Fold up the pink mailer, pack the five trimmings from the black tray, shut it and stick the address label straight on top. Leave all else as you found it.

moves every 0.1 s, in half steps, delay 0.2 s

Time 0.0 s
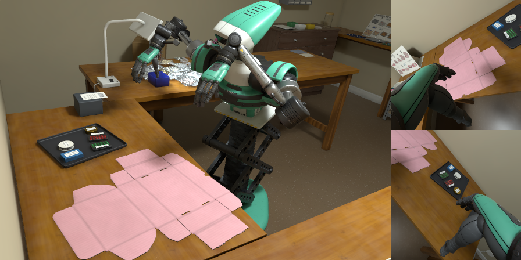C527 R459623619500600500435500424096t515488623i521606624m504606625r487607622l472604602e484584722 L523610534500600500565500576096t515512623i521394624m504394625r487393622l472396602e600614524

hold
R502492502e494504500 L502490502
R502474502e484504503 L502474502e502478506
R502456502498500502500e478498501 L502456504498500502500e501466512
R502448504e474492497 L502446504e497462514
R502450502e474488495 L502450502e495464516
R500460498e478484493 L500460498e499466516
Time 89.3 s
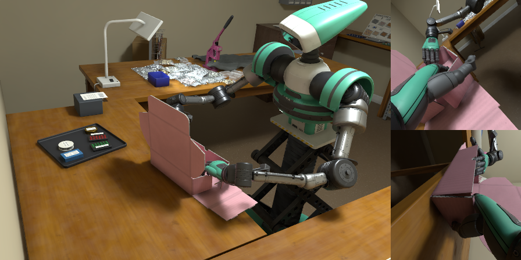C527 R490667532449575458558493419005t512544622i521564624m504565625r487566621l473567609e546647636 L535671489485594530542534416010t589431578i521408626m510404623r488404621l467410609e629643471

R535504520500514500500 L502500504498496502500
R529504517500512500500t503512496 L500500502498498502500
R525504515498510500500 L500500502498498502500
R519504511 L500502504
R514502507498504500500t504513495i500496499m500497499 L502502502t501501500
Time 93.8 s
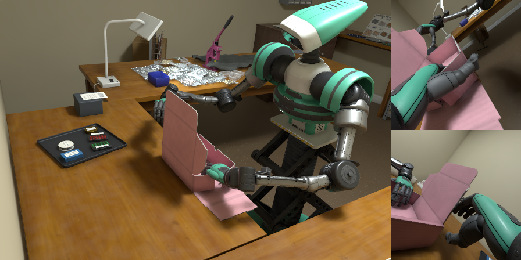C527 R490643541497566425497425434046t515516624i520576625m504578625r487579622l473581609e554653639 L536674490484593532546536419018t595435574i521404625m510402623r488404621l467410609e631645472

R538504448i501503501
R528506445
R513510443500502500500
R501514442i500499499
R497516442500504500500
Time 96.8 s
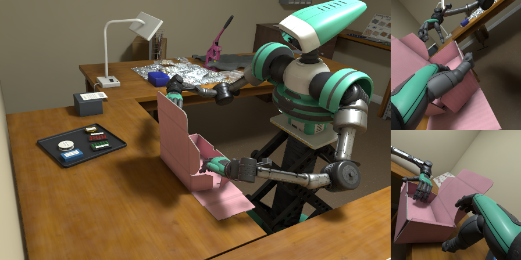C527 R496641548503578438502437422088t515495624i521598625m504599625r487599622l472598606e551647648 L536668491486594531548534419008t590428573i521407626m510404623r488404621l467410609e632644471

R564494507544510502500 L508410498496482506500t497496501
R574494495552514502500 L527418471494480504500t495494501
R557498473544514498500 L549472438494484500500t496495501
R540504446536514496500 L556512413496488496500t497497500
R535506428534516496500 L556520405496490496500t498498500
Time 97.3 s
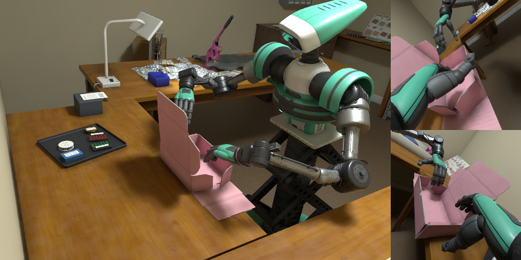C527 R509641548498594465495465406088t515495624i521598625m504599625r487599622l472598606e546639653 L542655485480595525557532424008t590428573i521407626m510404623r488404621l467410609e640640466

R533510422532516497500 L554520408496488496500
R529516423532514497500 L556520413496488496500t499499500
R509536426526502499500 L541514440496492496500
R483558433518488499500 L517506475
R476576453510486500500
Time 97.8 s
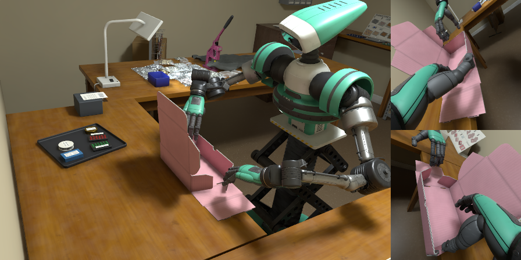C527 R516647529499600495484494401088t515495624i521598625m504599625r487599622l472598606e536636629 L555660462481596520565528429006t588426573i521407626m510404623r488404621l467410609e653637463

R483586475504492500500
R493582488500496500500
R498568496 L502498502
R500554500
R500542500
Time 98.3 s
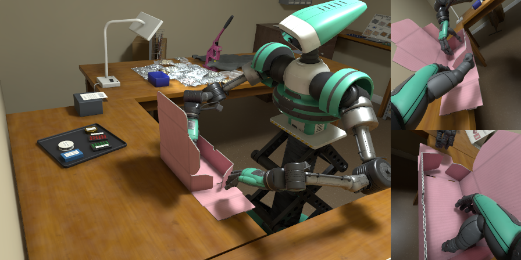C527 R512667522500600500491500400088t515495624i521598625m504599625r487599622l472598606e538640622 L555660462481596520565527429005t587425573i521407626m510404623r488404621l467410609e653637463

R500530502
hold
Rm500502501
Rt501501501
Rt502501501m500503501
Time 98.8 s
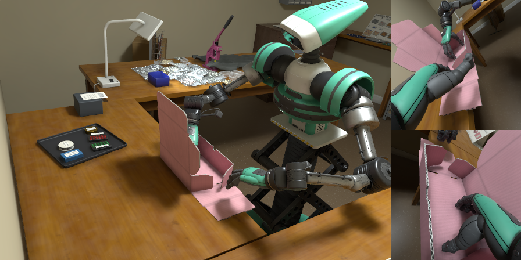C527 R512669521499600498491498400088t514494624i521598625m504597624r487599622l472598606e539641623 L556660462481596520565527429005t587425573i521407626m510404623r488404621l467410609e653637463

hold
Rm500504501
Rt502501500 L496500498
Rm500505502
L496500500
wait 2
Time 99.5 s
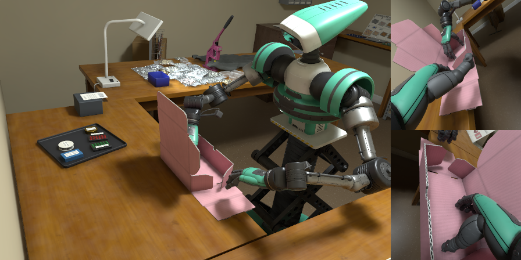C527 R512669521499600498491498400087t514495624i521598625m504597625r487599622l472598606e539641623 L556660462481596520565527429005t587425573i521407626m510404623r488404621l467410609e653637463

Rm500506501 Lt491487500i502473490m499468496r496460485l497483491
Rt502501500 Lt474473500i505454475m497447484r495451476l493466475
Lt474475500i505459476m499452480l494470478
Lt481484499i503480485m495480488l496483484
Rt503501501m500507501 Lt489494501i502492492m496491491
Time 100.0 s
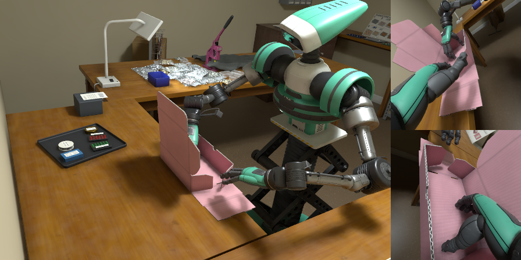C527 R512669521499600498491498400087t515495624i521598625m504597625r487599622l472598606e539641623 L556659462481596520565527429028t569403574i525366606m508355611r483358601l462383592e653637463

Lt492497501i501495495l499499498
Lt495498502
Lm500499499l500499499
Rm500508500 Lt499500500
L506510496502498500500
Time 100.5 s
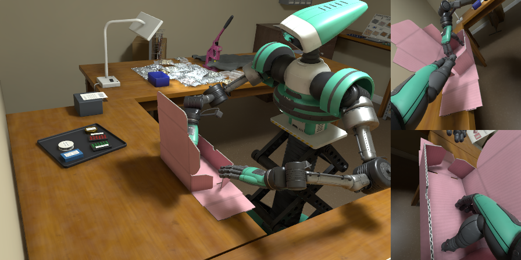C527 R512669521499600498491498400087t515495625i521598625m504597626r487599622l472598606e539641623 L556659462481596520565527429030t556396575i527356597m504346602r483355597l460378585e653637463

Rm499508500 L532536491502488500500e552498504
L554560488502480498500
L558564493500480498500
Rm499509500 L546556508500486500500
L526542537500496500500
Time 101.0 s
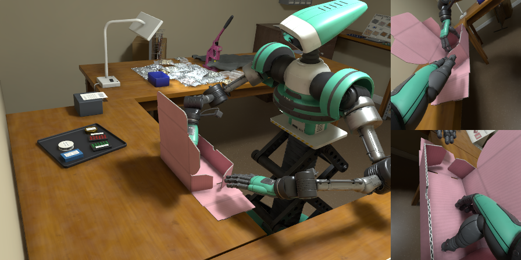C527 R512669521499600498491498400087t515496625i521598625m504598625r487599622l472598606e539641623 L565669460479596518573527438030t555396574i527356597m504347602r483355597l460377585e667636465

Rt503500499 L507528558500506500500
L488516555500512498500
L474512537502514498500
Rt503500500 L454506510502518500500
Rm499507501 L439502489500520500500
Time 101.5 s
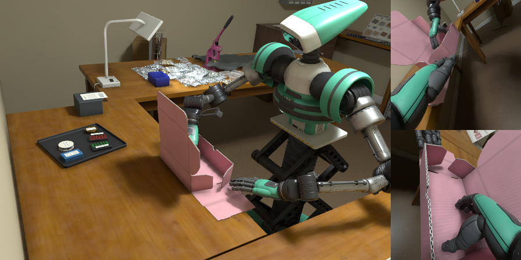C527 R512669521499600498491498400088t515495624i521598625m504599625r487599622l472598606e539641623 L567676472480596519570527434030t555396574i527356597m504347602r483355597l460377585e670639468

Rt503500501 L431500481500522500500
L431500483500522500500
L434502491500520500500
L438504505500516500500
L443510525500512500500
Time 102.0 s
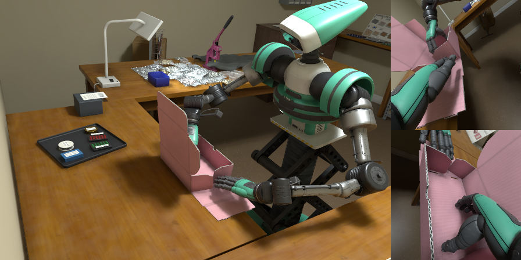C527 R512669521499600498491498400088t515495624i521598625m504599625r487599622l472598606e539641623 L551676469484596523556528422030t555396574i527356597m504347602r483355597l460377585e645642467

Rm500506500 L448512540500508500500r497500500
Rm501504500 L452514548500506498500i500503502r496501501
Rm502503500 L460512550498504498500
Rt503499500 L476506551i500501500r495502502
Rm502502501 L490498544i500498497r498500500
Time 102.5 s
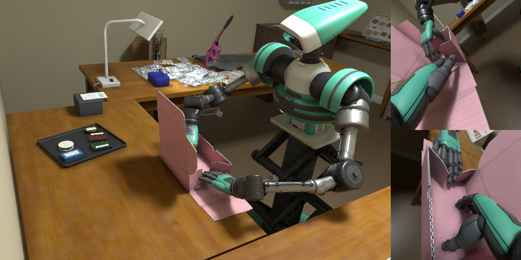C527 R512669521499600499491498400089t515496624i521598625m503602625r487599622l472598606e539641623 L538679480486596524548528417029t555396574i526359600m504347602r484355597l460377585e632644471

Rm502502501 L497498528i500497497
Rm502501501 L500500500t501500500r501500500
L505502468i500499500l499500500
Rm502500501 L516500445500496500500t501500500
Rt502499500m502499501 L543494438500490500500
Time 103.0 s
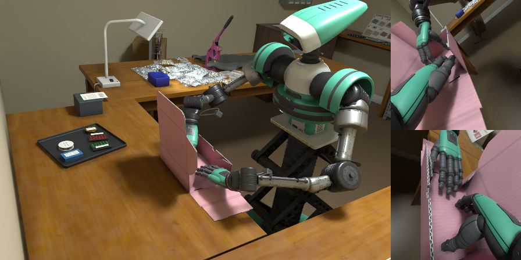C527 R512669521499600499491498400089t516495624i521598625m504601625r487599622l472598606e539641623 L538678484487596524548527417030t554396575i527356596m504347602r482355598l461377585e632645471

L567490439500488498500t501500499e573486475
Rt501500500m501499501 L577488440500486498500t501500500
Rm501498501 L578486442500484498500
L578486444498484498500
Rt501500500m502498501 L566486453498488498500
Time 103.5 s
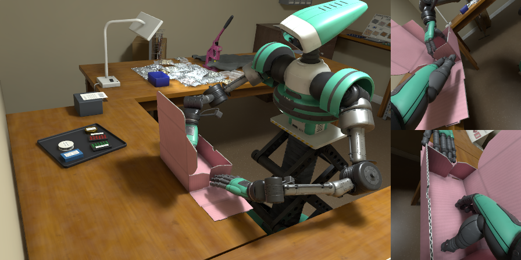C527 R512669521499600498491498400089t516495624i521598625m504601625r487599622l472598606e539641623 L554675468484596522558527423030t556396574i527356597m504347602r483356598l460377585e650641466

Rm502497501 L537492472500494498500t501500500
hold
Rm502496501
L496500500t499500500
Rt501501501m502496502 L504504510500496498500t498499500
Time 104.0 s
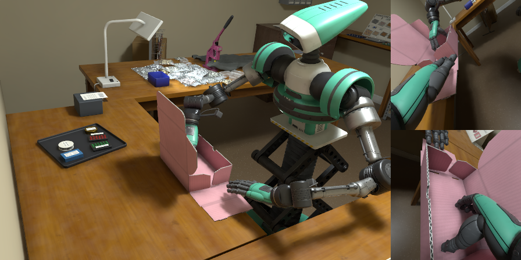C527 R512669521499600498490498400090t515494624i521598625m504600625r487599622l472598606e539641623 L564673461483597520562526426031t557397574i527356597m504347602r483356598l460377585e659638464

L528512541498484498500
Rm502495502 L547522568500474498500t499500500
Rt500502500 L557526576506470502500
L557532570514470503500
Rt500502501i499498501m501498501 L555538564518468505500
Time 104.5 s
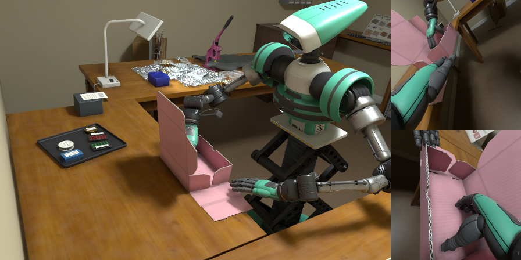C527 R512669521498600498490498400089t516495625i521598625m504600626r487599622l472598606e539641623 L572677473481596518574526438030t556396574i527356597m504347602r483356598l460377585e677636468

Rt500508502i499496501m500497500 L547546556516468505500
L530562545512468503500t499499500
Rt500511501i500496500m501496500 L509570532510472502500
Rt501515502i500494501m501494501 L484552511506482502500
L466528492502490502500
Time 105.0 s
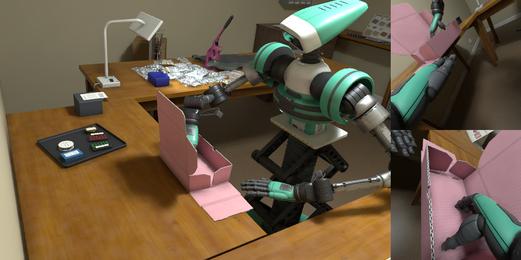C527 R512669521499600499491499400087t514496625i520595626m503601625r487599622l472598606e539641623 L582690486470593523586536465030t556396574i527356597m504347602r483356598l460377585e694640486

Rt501513502i500495501 L453508478t501500500
Rt501511502i500496501 L451498472
L465480472500502498500e469498467
L481468473500506500500t499500500e481488469
Rt501513502 L494462466500512500500e485488475
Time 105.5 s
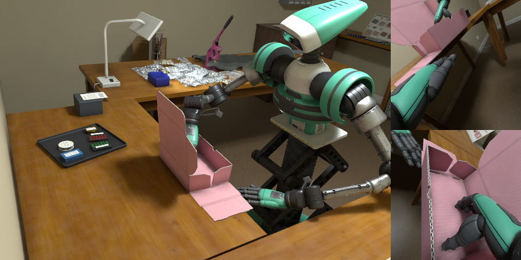C527 R512669521499600499491498400086t515496625i520594626m503601625r487599622l472598606e539641623 L572692482469592523588537469030t557396574i527356597m504347602r483356598l460377585e686644482

Rt501515502i500495501 L500464458502514502500e483492477
Rt501516502i500494501m501494501 L500462450502516502500e479492477
L498462446502518504500t498499500e471494473
Rt501516501 L494460454502526506500t501500500m499498497
L488458464502532510500t501500500i499499498m500497496
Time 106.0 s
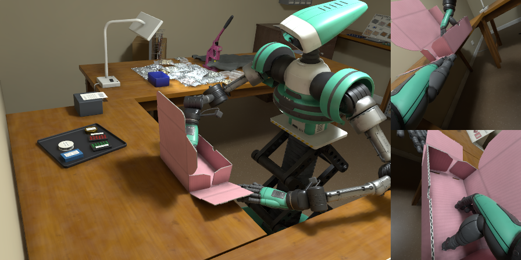C527 R512669521499600499491499400085t514497625i520594627m503600625r487599622l472598606e539641623 L572682471471592527582539457029t555396574i528357597m504349605r483356598l460377585e681641475

L477450473503536512500i499500499
L467446481503536512500
Rt501513502i501495500 L452444490500534510500t501500500m501496495
Rt501511501i501496500m501495500 L438446501500530510500m501496495
Rt501510501i501497500 L420450512500524510500t499500500
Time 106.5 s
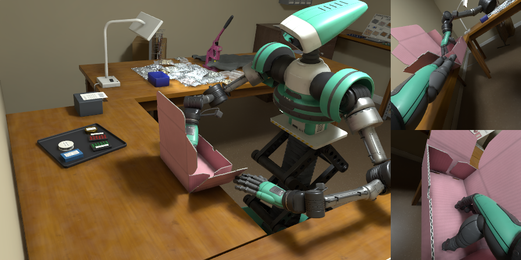C527 R512669521499600499491499400085t514497625i520594626m503600625r487599622l472598606e539641623 L565668465472588538560546435029t557396574i527357596m504348603r483356598l460377585e663641467

Rt501509501i500499500m501496500 L417458520500516508500m501496496
Rt501507501 L445476514500508504500m500497496
Rt501505501i500501500m500498501 Lm500498498
Rt501503501 Lm499500500
Rt501502501i500502500m500499501 L498502498m499499499
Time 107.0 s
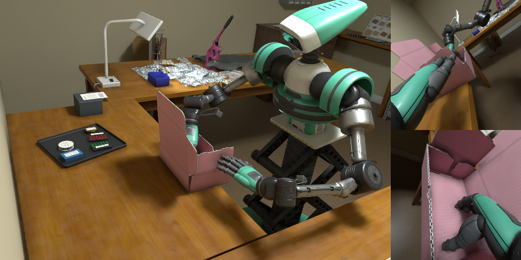C527 R512669521499600499491499400085t515496625i520594626m504599625r487599622l472598606e539641623 L551659468473587542548550428031t556396574i527357596m505344598r483356598l460377585e645641466

L496502498500500500500m499501501
Rt501500500i501503500 Lm500502503
Lt504502502i500502503m500503504
L498502500t519520512i498510511m500508508r500502503l501500501
Lt521549531i496524521m500518516r502510510l503503505
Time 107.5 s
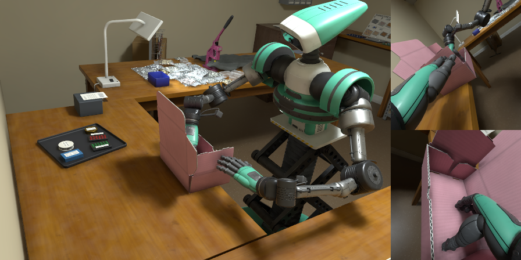C527 R512669521499600499491499400086t514496625i521597626m503598625r487599622l472598606e539641623 L551659468472587542548550428031t556397574i527357597m504345600r483356598l460377585e645641466

Lt498576544i495534524m499532520r504525519l507510511
Lt454590539i497524515m499533516r504529518l508512512
Lt441571520i498511506r503520511l508512510
Lt456541503i499506502m500513503r501514506
Lt484517497m501512502r501508503l503505503
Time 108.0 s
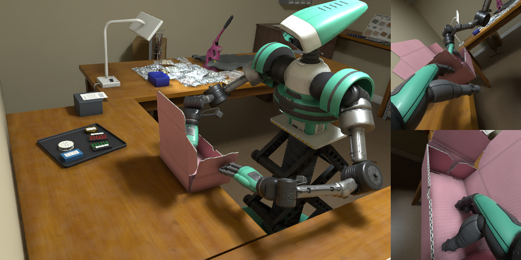C527 R512669521499600499491499400087t514495625i521597626m503598625r487599622l472598606e539641623 L551659468473587542548550428093t536495626i522390623m504385624r487385619l469389598e646641466

Lt493506498i500503501m501512501l502502502
Rt501502501 Lm500509500l502502502
Lm500504500l501503502
Lm500499501l500502501
Rt501507501i500497500m501499501 L492496504500502500500t499491501i500509501m500505500r500505500l500503502
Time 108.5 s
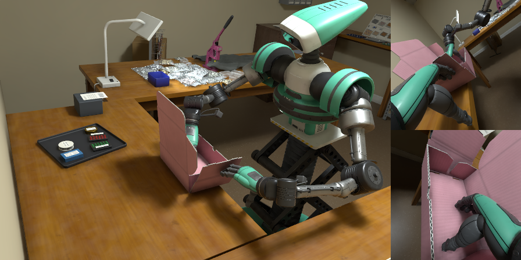C527 R512669521499600499491499400086t514496625i521597626m503598625r487599622l472598606e539641623 L551659468473587542548550428096t516512623i521394624m504400625r488393622l472396602e645641466

Rt501511501i500495501m501497501 L481484513502504500500t499486501i500515501m500510499r500510500l500505502
Rt501513501i500495501 L469474521504506502500t500485501i500515501m500510499r500512500l500508504
Rt501511501 L461470526504508502500t500488500i500513500m500511500r500512500l500508504
Rt501509501i500497500m500497501 L461470526504508502500t500487500i500513500m500512500r500512500l500506503
Rt501507501i500498500m500497501 L461470526502508502500t500487500i500512500m500512500r500512500l500509502
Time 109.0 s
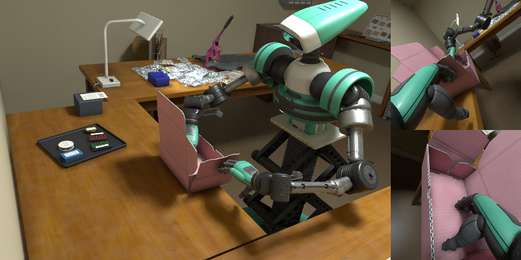C527 R512669521499600499491499400085t514497625i521596626m504599625r487599622l472598606e539641623 L546654472473586544545552427069t515496624i521412625m504412625r488406622l472406607e640641466

Rt501506501i500499500m500498501 L463474526502508502500t500497500i500501500m499500500r500512500l500512501
Rt501504501i499500500 L463478528504506502500t501487499i500506500m500501500r500511500l500512500
Rt501503501i500501500m501499501 L465490534506504504500t502475495i500513498m500505499
Rt501502501 L470504535506502504500t503463489i500520496m500510498
Rt501501500 L474520537504500502500i500517496m500511498
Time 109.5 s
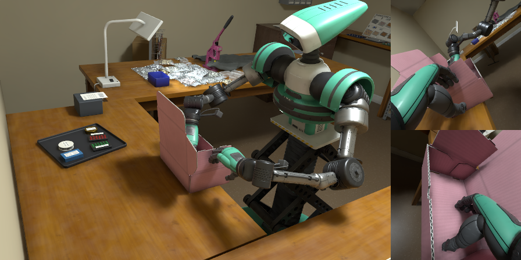C527 R512669521499600499491499400086t514496625i521596626m503598625r487599622l472598606e539641623 L537648480474583549539555426036t516476623i521426625m504424625r488424622l472422609e630640468

Rt501503500 L476532535500500498500t498518504i500492502m500497502
Rt501505501i500499500 L479536529492500494500
Rt501504501 L483534521479500489500i500487503m500491503r499499500
Rt501503501i500501500 L485528515471500485500i500490502m500497501e495482488
L488522509465498488500i500497500m500499500e499480484
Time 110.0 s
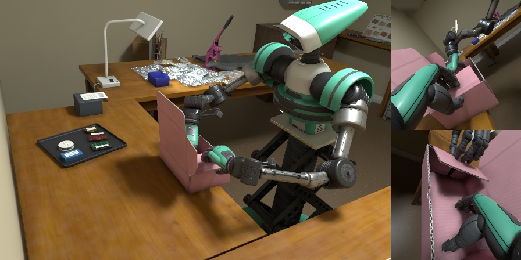C527 R512669521499600499491499400086t514496625i521596626m504598625r487599622l472598606e539641623 L532654488477586545540551424037t515478624i521427625m504426625r488425622l472423609e627642471

Rt501502500 L490522504464496492500
Rt501504501i500499500 L492526502462496496500i500501499
Rt501505501 L490530502462496498500i500501500
Rt501504501 L488530503464494500500
L488530501466494506500i500502500m499501500
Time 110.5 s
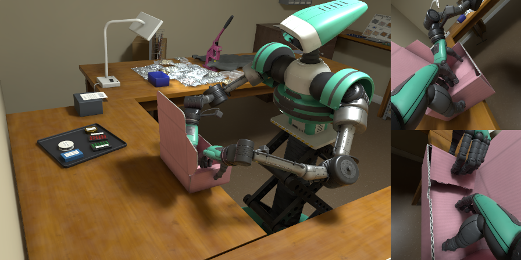C527 R512669521499600499491499400086t514496625i521596626m504598625r487599622l472598606e539641623 L530660489481597514544521413042t515481624i521424625m504424625r487425621l472423609e626638468

L488532497469496517500
L490530494475498519500m500501500
L494518496487500513500
L496506498i500503500
hold
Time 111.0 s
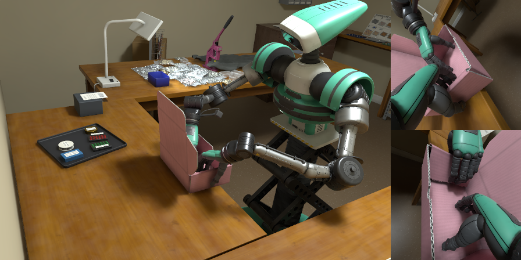C527 R512669521499600499491499400086t514496625i521596626m504598625r487599622l472598606e539641623 L528666488471595490546505411041t515481624i521425625m504425625r487425621l472423609e631639467

hold
L496502494496498506500t500496500i500500501m500504500r500504500l500505500
L496502490493498514500i500499500m500505500r500505500
L495500488491498518500t500496500l500505500
L495500486489498519500t500496500m500499500r500505500l500505500
L495500486489498519500r500505500l500505500
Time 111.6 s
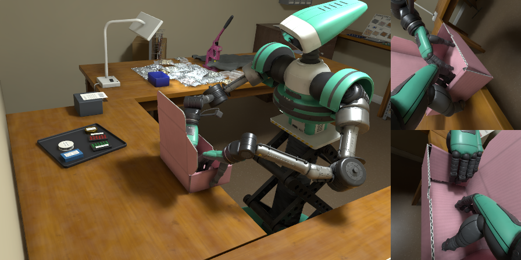C527 R512669521499600499491499400086t514496625i521596626m504598625r487599622l472598606e539641623 L527666487464592487546505412038t515478624i521424626m504428625r487429621l472427609e634640467

L497500488491500518500t500497500i500501500l500505500
L498500490491500520500t500497500i499500500l500505500
L498502490489498521500t500497500r501500500l500505500
L498502490491498518500t500497500i500501500l500505500
L496500490493498514500t500497500i500501500l500505500
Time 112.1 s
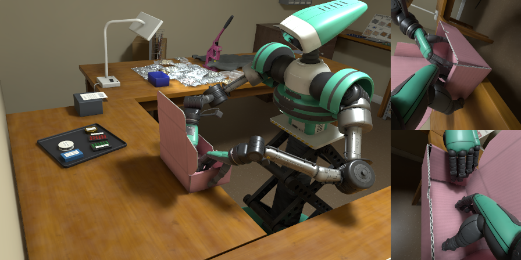C527 R512669521499600499491499400086t514496625i521596626m504598625r487599622l472598606e539641623 L527665485448583478546505411035t515473624i521422625m504426626r487433622l472435609e642642466

L496500490494498508500t500497500i500501500l500505500
L496502490t500497500i500501500l501505500
Lt500497500i500501500l501505500
L496502490t500497500l501500500
Lt500497500
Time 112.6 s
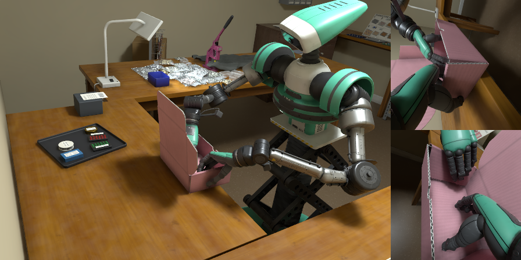C527 R512669521499600499491499400086t514496625i521596626m504599625r487599622l472598606e539641622 L526664484441576474546505411031t515469624i521421626m504425626r488431622l472441610e644642467

Lt500497500i500501500
Rt501504501 L496504492t500497500
L496504492500500502500t500497500
Ri500499500 Lt500497500
Rt501506500m500498500 Lt500495498i500504499m500503499r500498500l499487500
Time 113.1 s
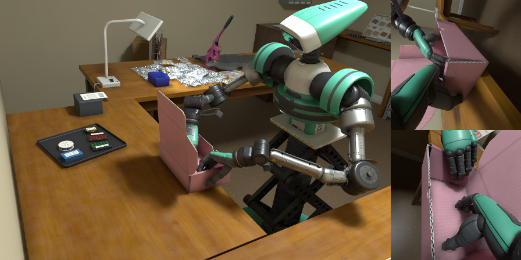C527 R512669521499600499491499400085t514497625i521596626m504599625r487599622l472598606e539641622 L526664483440576474546505411027t515465624i521420626m504425626r488431622l473440610e645642467

Rt501507501i500498501m500498501 L498506494t502482492i500512498m500507498
Lt503471486i499519497m500510497
Rt501505501i500499500 L496504498t504471485i499518497m500511497r500501499
Rt501504501 Lt503480491i499512498m500508498r500504499l500502499
Rt501506501 Ll500501499
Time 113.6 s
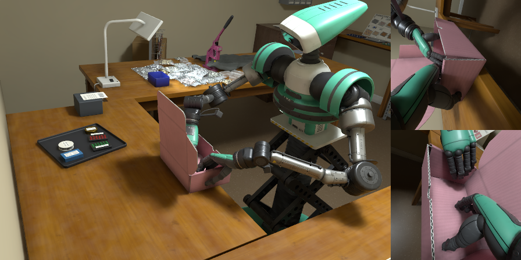C527 R512669521499600499491499400085t514496625i521595627m503598625r487599622l472598606e539641623 L526665482440576473546505411016t515458622i521427625m504429625r488430622l472427610e645642466

Rt501505501 Lt504477489i500512497m500508498l500502500
Rt501504501 Lt504474486i500514496m500509497l500499500
Rt501503501i500501500m501499501 Li500513497r500501500
Lt504473486i499513497r500504499l500502500
Rt501502500m501500501 Lm501508498
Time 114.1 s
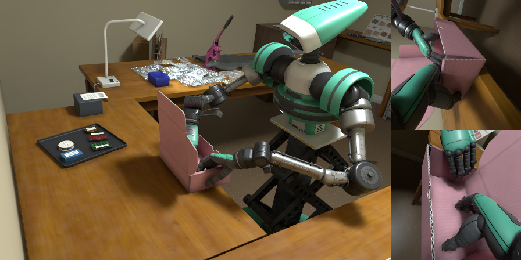C527 R512669521499600499491499400085t514496625i521595626m503598625r487599622l472598606e539641623 L526665482440576473546505411012t515457622i521430624m504431624r488432621l472428609e645642466

Rt501504501 Lr500504499
Rt501506501i500499500m501499501 Lt504474487l500502500
Rt501506501 L496500506m500507498r500504499l500502500
L496500504
Rt501505501 Lt504475487i500508498l500502500
Rt501504501i500501500m500500501 L494500502
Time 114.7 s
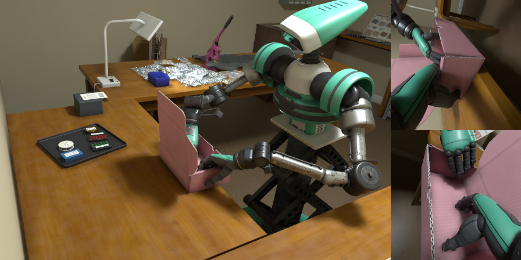C527 R512669521499600499491499400086t514495625i521596626m504597625r487599622l472598606e539641623 L526665481440576473546505411004t515454621i520435623m504434624r487434621l472432609e645642466

Rt501503501 Lr500505499l500501500
Rt501502500 L496500502
Rt501503500 Lt504476487
Rt501504501i500499500 Lm500508498r501506498
Rt501504501m501500501
Rt501503501i500501500
Rt501502500
hold
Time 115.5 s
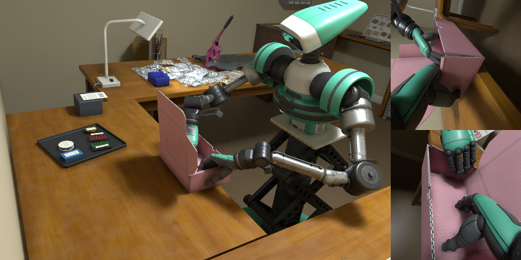C527 R512669521499600499491499400087t514495625i521597626m503598625r487599622l472598606e539641623 L526665481440576473546505411004t515453622i521434624m504434624r488434621l472433609e645642466

L496502502500498502500t503481491i500506499m500506498r500505499
L496506502t503485493i500504499m500505498r500504499
L496510502t502487494i500502499
Rt501501501 L496516502500500502500t502488495i500501500m500504499l500500499
L496520502t502490496
L496528500t503491496i500501500m500503499
Rt501503500 L496536500t503492497i500501500l500501500
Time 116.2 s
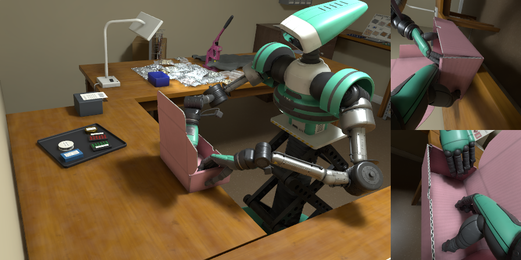C527 R512669521499600499491499400087t514496625i521597626m503598625r487599622l472598606e539641623 L527666481439574472546505411005t514454622i521434624m504434624r487434621l472432609e647642467

Rt501507501i500497500m501498501 L496542500t503489495i500502499m501502499r500502500l501500501
Rt501510501i500496501 L496546498
Rt502508501i500497500 L496544498
Rt502506501 Lt504489496l500501500
Rt502505501i500499500
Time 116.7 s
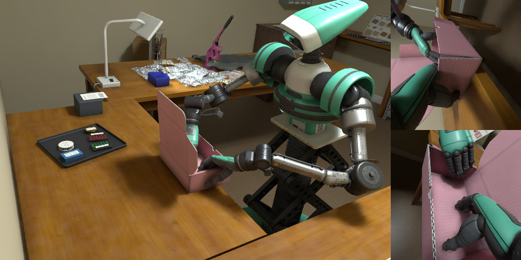C527 R512669521498600499491499400085t513497625i521596626m503599625r487599622l472598606e539641623 L527666481439575473547506412006t512454622i521434624m504434624r487433622l473432609e646643467

Rt502503501m501498501
Rt502501500i500502500 L494538498t503494498i500501500m500501500r500501500
L492532500498502498500t500499500i500500501m500501500r500501500l501500500
L490524502500502498500t500501500i500499500m500499500r500499500l500499500
L490516502500502498500t501501500i500498500m500498500r500498500l500498500
Rt502501501 L490508502500500498500t501501499i500497500m500497500r500497500l500497500
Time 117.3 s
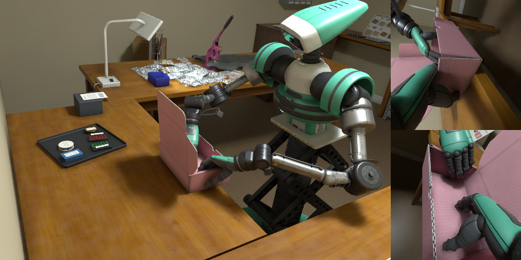C527 R512669521498600499491499400086t513496625i521596626m503599625r487599622l472598606e539641623 L527667482441577475547507412008t511456622i521434624m504434624r487433622l473432609e645643467

Rm501500501 L490500502502500498500t501501499i500497500m500496500r500496500l500496500
Ri500501500 L492486502510502494500t502513501i500491501m500492501r500492500l500492500
L502464502524502489500t503526501i500485501m500487501r500489500l500489500
Rt501504501i500499500m500500501 L510452502535504484500t503527501i500488501m500491501r500493500l500492500
Rt501506501i500498500m500499501 L514452499541504482500t502515500i500495500m500496500r500498500l500497500
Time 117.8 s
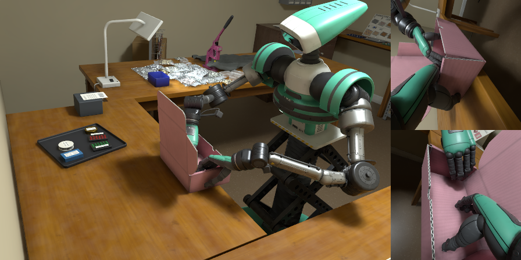C527 R512669521499600499491499400087t514495625i521597626m504597625r487599622l472598606e539641623 L526665483445581481546510412025t513466623i521427625m504427625r487426622l473425609e642642466

Rt501507501i500497500 L514458497543504482500t501503500i500501500m500501500
L512462493543504484500i500503500m500503500
Rt501506501i500499500 L510464492544504488500t500498501i500503500m500502500
Rt501504501i500501500m500499501 L510466490544504490500i500503500
Rt501503500m500500501 L513472475542500494500
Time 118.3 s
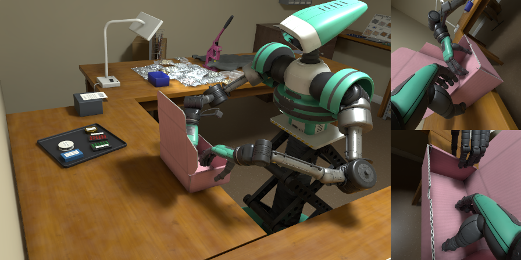C527 R512669521499600499491499400085t514496625i521595626m504598625r487599622l472598606e539641623 L531653484457589515546536419049t515485624i521420625m504422625r487422622l473419609e638640465

Rt501502500 L518482447536488500500
Ri500501500 L525488423530478505500
Rt501501501 L526490415528476507500
Ri500501500 L512492417524474509500
Rt501501500 L489494424520472509500
